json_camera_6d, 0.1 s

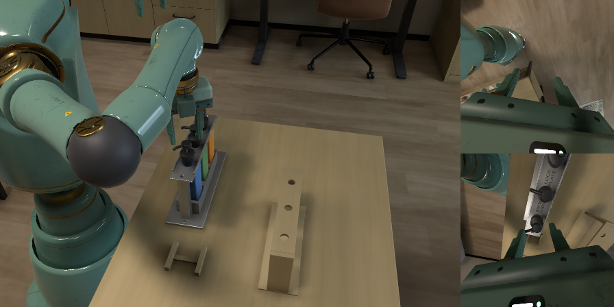R -93 -38 899, 1 76 66, 95 -21 23, 47. L -222 -412 1211, -9 69 72, 71 -46 53, 68. Base. Camera 776, 0 -75 -66
{"right": {"position": [-0.093, -0.038, 0.899], "rotation": [-0.313, -0.620, 0.719, 0.950, -0.210, 0.232], "gripper": 0.047}, "left": {"position": [-0.222, -0.412, 1.211], "rotation": [-0.698, -0.559, 0.449, 0.711, -0.462, 0.530], "gripper": 0.068}, "base": [0.000, 0.000, 0.000]}

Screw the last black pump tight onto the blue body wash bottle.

{"right": {"position": [-0.093, -0.038, 0.898], "rotation": [-0.728, -0.450, 0.517, 0.686, -0.477, 0.550], "gripper": 0.047}, "left": {"position": [-0.222, -0.412, 1.211], "rotation": [-0.698, -0.558, 0.449, 0.711, -0.463, 0.529], "gripper": 0.068}, "base": [0.000, 0.000, 0.000]}
